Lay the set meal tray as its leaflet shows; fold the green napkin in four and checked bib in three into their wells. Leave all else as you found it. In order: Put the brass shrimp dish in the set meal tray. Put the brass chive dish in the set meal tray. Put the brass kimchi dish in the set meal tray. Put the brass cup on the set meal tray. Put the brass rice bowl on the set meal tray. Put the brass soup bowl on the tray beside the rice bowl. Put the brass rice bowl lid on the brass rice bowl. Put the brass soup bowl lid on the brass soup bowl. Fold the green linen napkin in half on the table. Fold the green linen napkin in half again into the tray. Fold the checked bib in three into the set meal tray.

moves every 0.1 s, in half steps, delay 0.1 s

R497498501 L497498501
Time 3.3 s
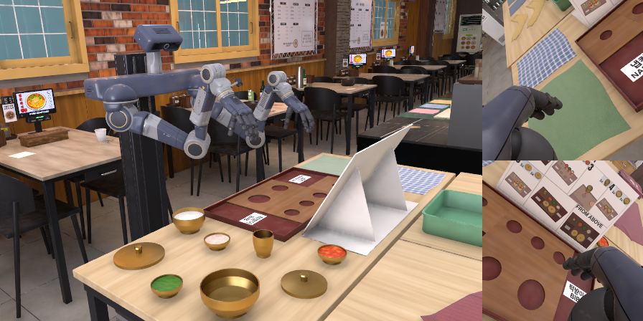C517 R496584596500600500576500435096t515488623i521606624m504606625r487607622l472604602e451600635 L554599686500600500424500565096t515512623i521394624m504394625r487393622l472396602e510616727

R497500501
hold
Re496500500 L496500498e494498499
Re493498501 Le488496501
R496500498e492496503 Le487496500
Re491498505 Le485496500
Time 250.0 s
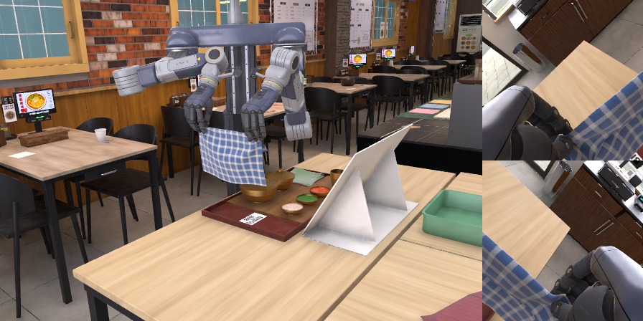C517 R465572571500600501446500416000t516543622i523554625m504551624r487547622l473549609e403534598 L505571538500600500575500566000t515454622i522444627m503448625r487453622l472451609e545578599

hold
hold
hold
hold
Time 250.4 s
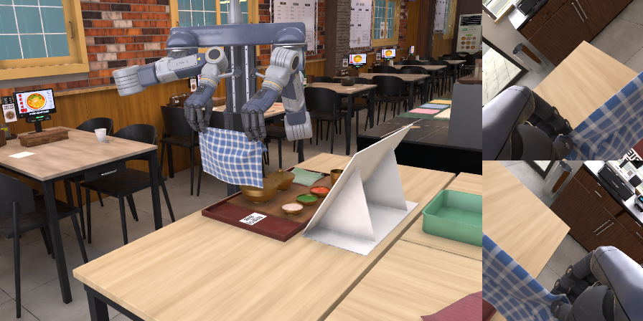C517 R465572571500600500446500416000t516543622i523554625m504551624r487547622l473549609e403534598 L505571538500600500575500566000t515454622i522444627m503448625r487453622l472451609e545578599

hold
hold
hold
hold
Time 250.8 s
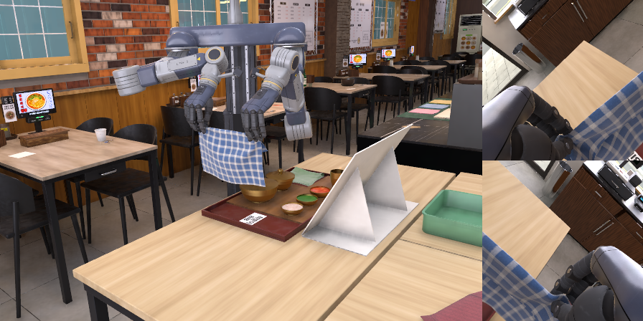C517 R465572571500600500446500416000t516543622i523554625m504551624r487547622l473549609e403534598 L505571538500600500575500566000t515454622i522444627m503448625r487453622l472451609e545578599

hold
hold
hold
hold
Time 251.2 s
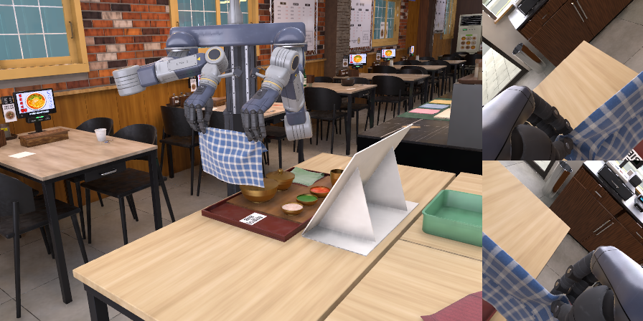C517 R465572571500600500446500416000t516543622i523554625m504551624r487547622l473549609e403534598 L505571538500600500575500566000t515454622i522444627m503448625r487453622l472451609e545578599

hold
hold
R502498496e498490499 L502502496
R502498490497500501500e501480498 L504504491497498501500
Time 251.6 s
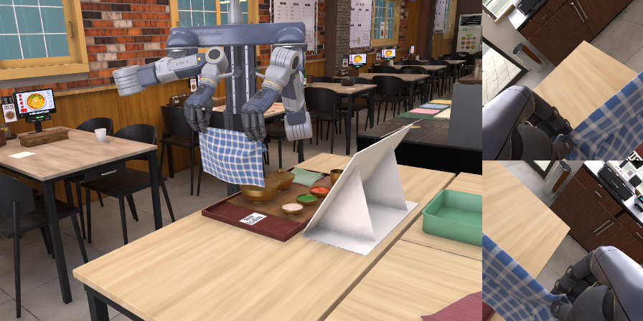C517 R465572571500600501446500416000t516543622i523554625m504551624r487547622l473549609e403533598 L505572537500600500575500566000t515454622i522444627m503448625r487453622l472451609e545578599

R506502483497500503500e502474496 L507504485
R508506477497498503500e504464495 L507506479497498503500
R509510476497498503500e507460494 L510510474497500503500
R511510472497500503500e510462493 L511512472497500503500
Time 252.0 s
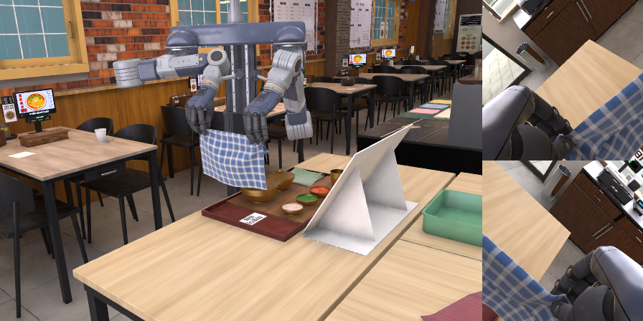C517 R467573566498600498447497415000t516543622i523554625m504551624r487547622l473549609e405526597 L506574533498600498574503567000t515454622i522444627m503448625r487453622l472451609e545578599

R511510472497500503500e514466493 L512510470494498504500
R508512473494498504500e511482494 L513512473
R508512473e511500494 L512514475497500503500
R506514472497500503500e514504493 L510514474494500504500
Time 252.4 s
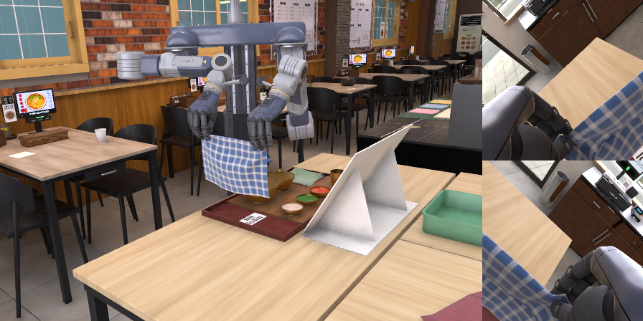C517 R469576559496600495448494415000t516543622i523554625m504551624r487547622l473549609e408521595 L509576526496600495574506567000t515454622i522444627m503448625r487453622l472451609e546577599

R508516473497500503500 L507516475
R511516472494498504500 L510516474497498503500
R510518474 L510518474496498505500
R509520476497500503500 L511522476494500504500
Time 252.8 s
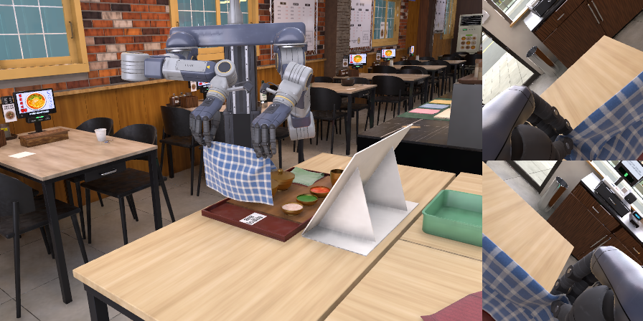C517 R471580552493599492448490415000t516543622i523554625m504551624r487547622l473549609e412523593 L511581519493599492573510568000t515454622i522444627m503448625r487453622l472451609e547578599

R507522479495500502500 L509520480495500502500
R507524481494500504500 L508520484497500503500
R504526486 L506522487497500503500
R503528488497500503500 L505526489494498504500
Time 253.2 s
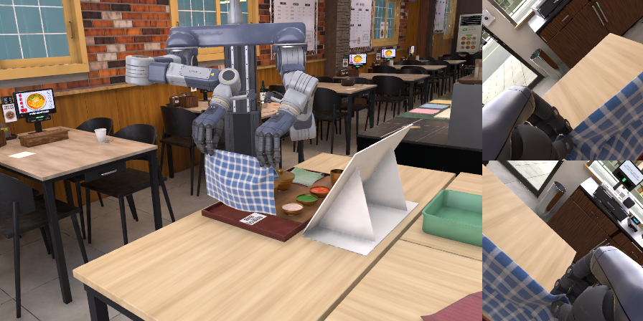C517 R472586547491599490449486415000t516543622i523554625m504551624r487547622l473549609e415526592 L512586515491599489573514567000t515454622i522444627m503448625r487453622l472451609e548579600

R503526493495500502500e511506496 L503528493
R503524497497498503500 L503526497497500503500
R501520498 L503520499
R500516500497500501500 L502514501497500501500
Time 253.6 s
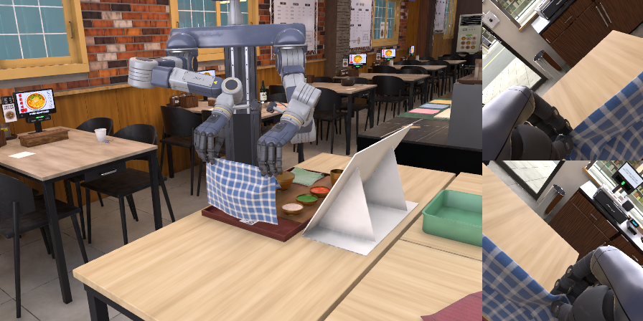C517 R473591545489599488450484415000t516543622i523554625m504551624r487547622l473549609e417528591 L513591513489599487572517567000t515454622i522444627m503448625r487453622l472451609e548582602

L499508502
hold
hold
hold
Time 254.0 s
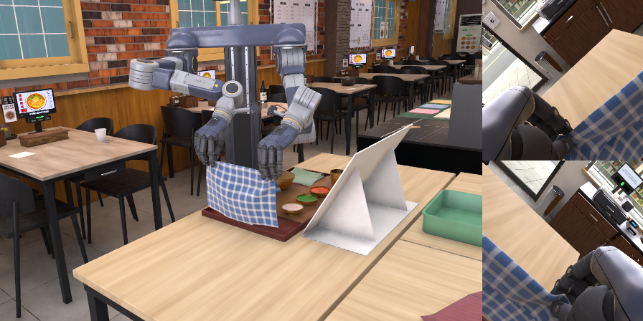C517 R473592545489598486449483415000t516543622i523554625m504551624r487547622l473549609e417529591 L513593513489598486572517567000t515454622i522444627m503448625r487453622l472451609e548583603

hold
hold
hold
hold
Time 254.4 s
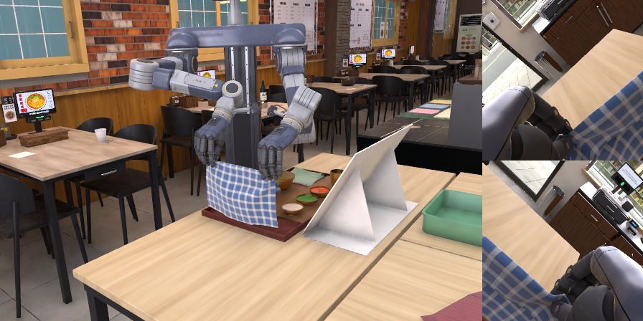C517 R473592545489598486449483415000t516543622i523554625m504551624r487547622l473549609e417529591 L513593513489598486572517567000t515454622i522444627m503448625r487453622l472451609e548583603

R504502506 L504500506
R507504510 L507502508
R508506510 L511506509
R511510509 L513510510
R509516509 L511516509
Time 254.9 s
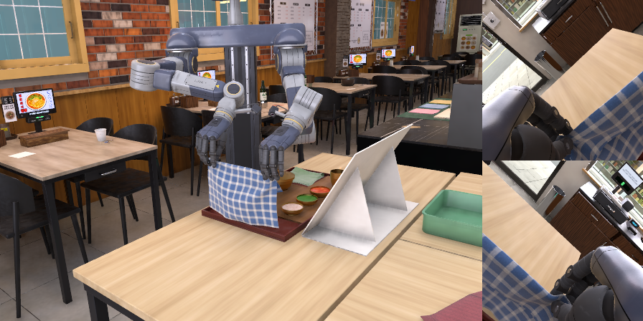C517 R475594547489598486450483415000t516543622i523554625m504551624r487547622l473549609e419530591 L515594514489598486572517567000t515454622i522444627m503448625r487453622l472451609e549584604

R507520510 L507518508
R506518511 L507518510
R508516512501500498500 L508516512503500499500
R510516516 L510516516
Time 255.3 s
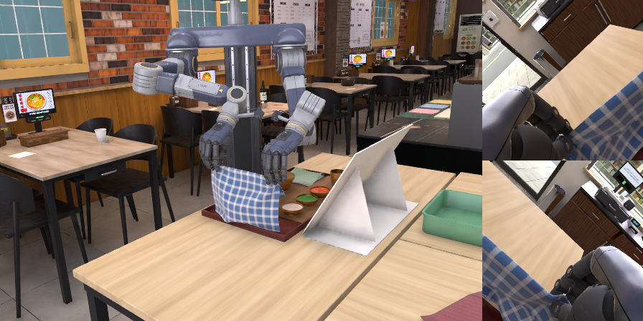C517 R476598548489598486449483415000t516543622i523554625m504551624r487547622l473549609e421533591 L517598516489598486572517567000t515454622i522444627m503448625r487453622l472451609e549586607

R512514517503500499500 L510516516501500498500
R512514517503500497500 L510512516502500496500
R510514518e504504500 L512510517503500497500
R510512518503500497500 L511512518503500497500
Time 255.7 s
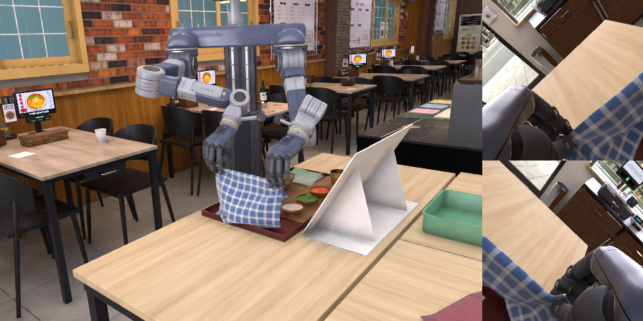C517 R479601552491599489449485415000t516543622i523554625m504551624r487547622l473549609e423535590 L519601519491599488572515567000t515454622i522444627m503448625r487453622l472451609e550588610

R511512518503500497500 L510512518503500497500
R510512516503500497500 L510512518503500497500
R510512516503500497500 L510514516503500497500
R511514514503500497500 L510516516503500497500
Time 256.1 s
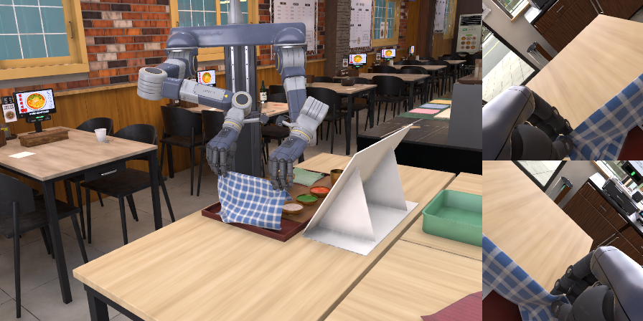C517 R482604555492599491449488415000t516543622i523554625m504551624r487547622l473549609e424537590 L522604523493599491573512568000t515454622i522444627m503448625r487453622l472451609e550589612

R509514515503500497500 L510514516503500497500
R509514515503500497500 L509514515503500497500
R508514517503500497500 L509516515503500497500
R508516517504500495500 L509516515503500497500
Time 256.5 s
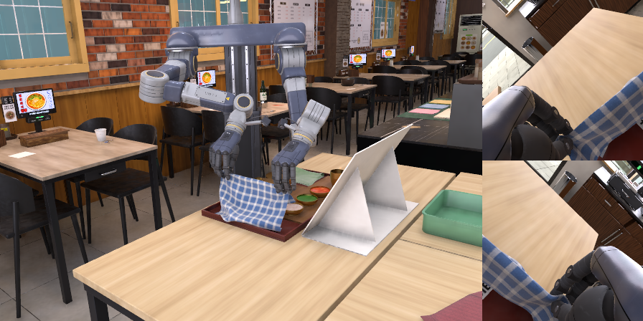C517 R484608558494600494449492415000t516543622i523554625m504551624r487547622l473549609e425540591 L524608526495600493573508568000t515454622i522444627m503448625r487453622l472451609e550590615

R509514515504500495500 L507514514504500495500
R509514515503500497500 L508514512504502495500
R509514515503500497500 L508514512504502495500
R508514512504500495500e504504502 L508512512503500497500
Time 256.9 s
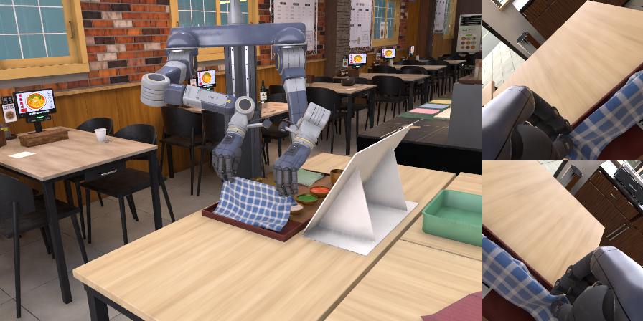C517 R486611561497600497449496414000t516543622i523554625m504551624r487547622l473549609e426543591 L526612528498600497573504568000t515454622i522444627m503448625r487453622l472451609e551591616

R506512511504500495500 L508510512503500497500
R504512511 L507508510503500497500
R503508508503500499500 L503506508
L502502505
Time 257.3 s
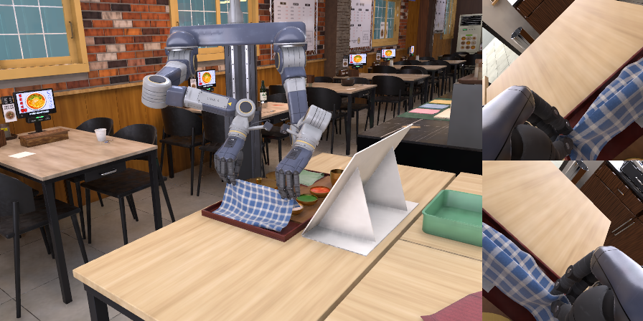C517 R488614563499600500448499414000t516543622i523554625m504551624r487547622l473549609e426544592 L528614530500600499573501568000t515454622i522444627m503448625r487453622l472451609e551591617

R499500502 L501500503
hold
hold
hold
R499494502 L497494501
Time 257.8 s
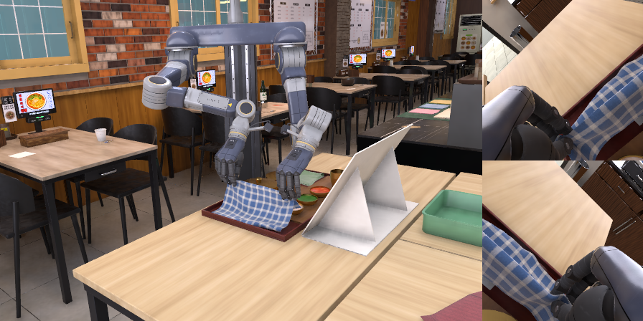C517 R488614563500600500448500414000t516543622i523554625m504551624r487547622l473549609e426544592 L528614531500600499573501568000t515454622i522444627m503448625r487453622l472451609e551591617

R497488501498500499500 L498488499
R496482498497500501500 L498482499
R495480496 L497478497497500501500
R494478495499500502500 L494476493
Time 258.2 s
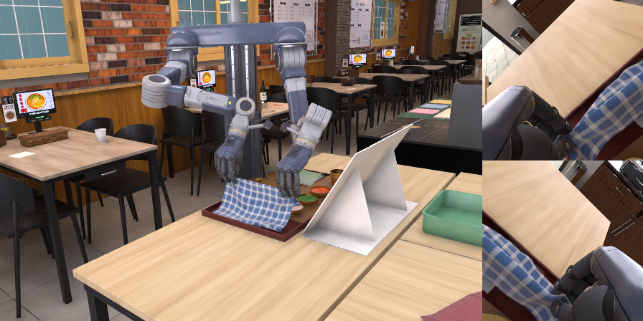C517 R487611562499600499448499414000t516543622i523554625m504551624r487547622l473549609e426542591 L528611530499600499573501568000t515454622i522444627m503448625r487453622l472451609e551590616

R492476494497500501500 L494474493497500501500
R493474492497500503500 L494476495498500504500
R493474492e500482496 L492476494498500504500
R493476492497500501500e497482497 L492476494497500501500
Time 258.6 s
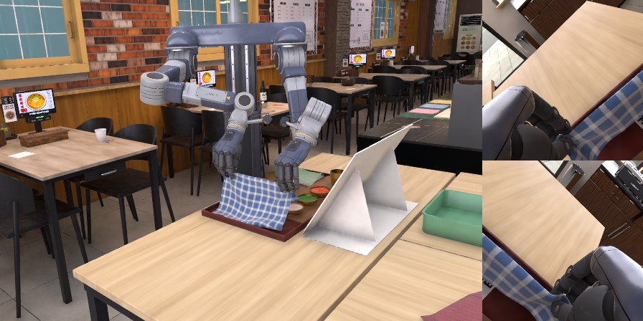C517 R486606560498600498448497414000t516543622i523554625m504551624r487547622l473549609e425539591 L526606528497600497573504568000t515454622i522444627m503448625r487453622l472451609e551589613

R493478492497500501500e495484497 L493474492497500501500
R491476491497500503500 L493474492497500503500
R491476491497500503500 L492476490497500503500
R491478491497500503500 L492478490497500503500
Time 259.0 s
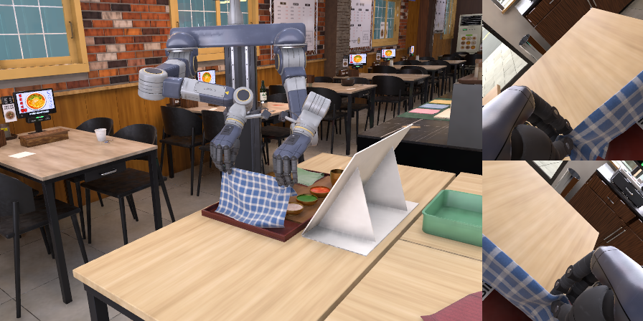C517 R484601558496600495449494414000t516543622i523554625m504551624r487547622l473549609e424536590 L525601525496600495573506568000t515454622i522444627m503448625r487453622l472451609e551588610

R489480491 L490478489
R490480489497500503500 L490478489497500503500
R490480489497500503500 L487480490497500503500
R487480490497500503500 L487480490497500503500
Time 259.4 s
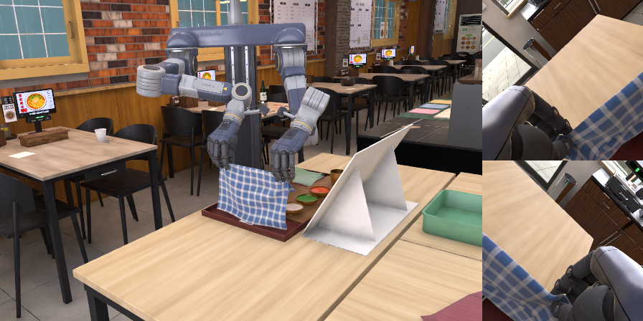C517 R482597555494600493449491415000t516543622i523554625m504551624r487547622l473549609e423534590 L522597522494600493573509568000t515454622i522444627m503448625r487453622l472451609e550586608

R485480489497500503500 L488478488495500502500
R486480487497500503500 L486480487495500502500
R486482487497500503500 L486484487497500503500
R485486484497500503500 L487486485497500503500
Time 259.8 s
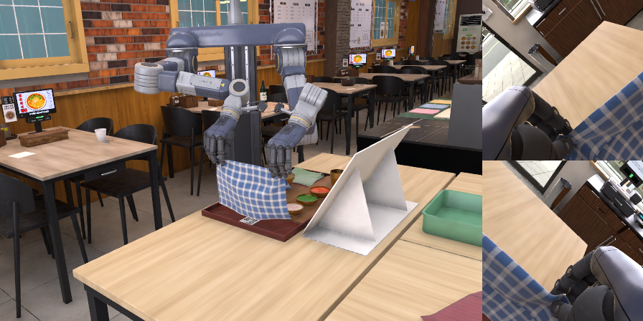C517 R479593551492599491449488415000t516543622i523554625m504551624r487547622l473549609e421531591 L519593519492599490573512568000t515454622i522444627m503448625r487453622l472451609e550584605

R483490484497500503500e493486501 L487490485497500503500
R483494484495500502500 L483492484497500503500
R484498482 L482494483497500503500
R484498482497500503500 L482496481497500503500
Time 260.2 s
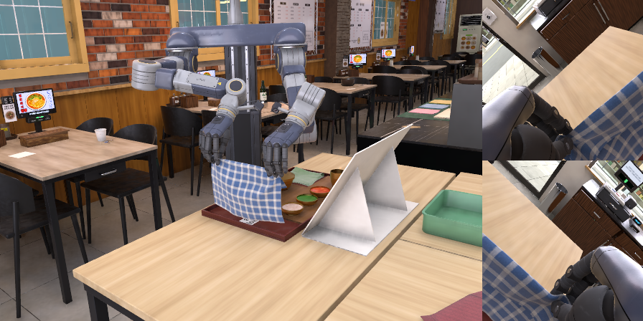C517 R476592547490599488449485415000t516543622i523554625m504551624r487547622l473549609e419529591 L516591515490599488572515567000t515454622i522444627m503448625r487453622l472451609e549582603

R482498481 L482498481497500503500
R482500483497500501500 L483498484
R482502483 L483500484
R483508485 L483506484
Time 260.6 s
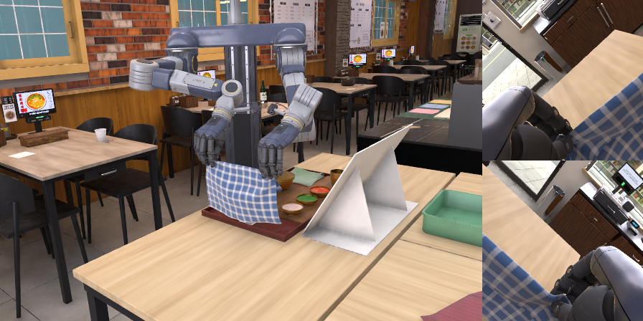C517 R472592542489599487449483415000t516543622i523554625m504551624r487547622l473549609e417529592 L512592510489599487572517567000t515454622i522444627m503448625r487453622l472451609e547580600

R483516485 L485512484
R489520491 L491516491
R495522497e504508500 L496518498
R502520505e510506498 L502520505
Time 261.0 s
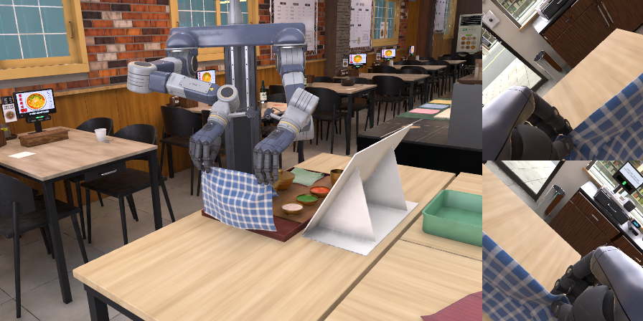C517 R469596540489599487449483415000t516543622i523554625m504551624r487547622l473549609e416531592 L510595508489599487572517567000t515454622i522444627m503448625r487453622l472451609e546579600

R508518510 L508518510
R512514517 L513512515
R513506519 L516506518
R516504523 L517504521
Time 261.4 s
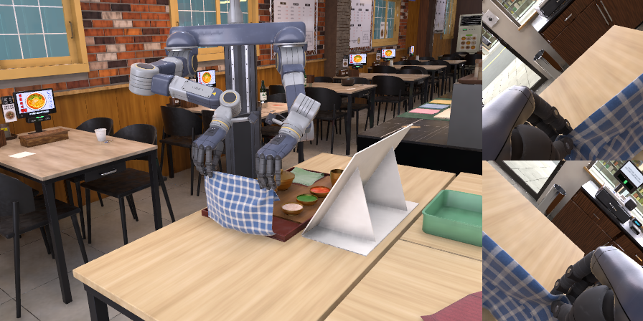C517 R472599542489598486449483416000t516543622i523554625m504551624r487547622l473549609e418533592 L512598510489598486572517567000t515454622i522444627m503448625r487453622l472451609e547582603

R520504524 L518502524
R518504524 L516502523
R516504523 L514502522
R516504523 L514504522
